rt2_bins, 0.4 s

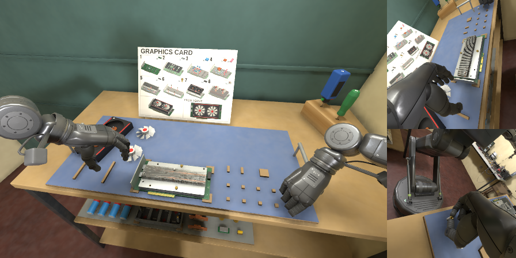R 396 -224 15, -6 6 -100, -70 70 9, 0, tips 18 35 106, 19 56 108, 6 43 71, -10 41 63, -21 39 57. L 411 291 121, 0 0 -100, -65 76 -1, 58, tips 15 -10 124, 21 -83 126, 4 -83 125, -12 -84 122, -27 -85 109. Base. Camera 145 13 516, 73 12 -68, 14 -99 -2

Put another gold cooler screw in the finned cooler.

0 128 128 132 128 128 128 255 128 128 128 128 128 128 128 128 128 128 128 128 128 128 128 128 128 128 128 128 128 101 128 128 128 128 128 128 128 128 128 128 128 128 128 128 128 128 128 128
